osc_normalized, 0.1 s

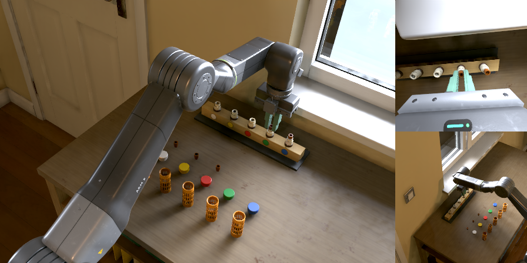R 782 -59 82, -1 0 -100, 1 -100 0, 12. Base. Camera -86 -402 940, 59 40 -70, 59 -81 3

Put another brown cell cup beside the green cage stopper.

[0.006, 0.003, 0.006, 0.000, 0.000, 0.000, 0.83, 0.000, 0.000, 0.000]
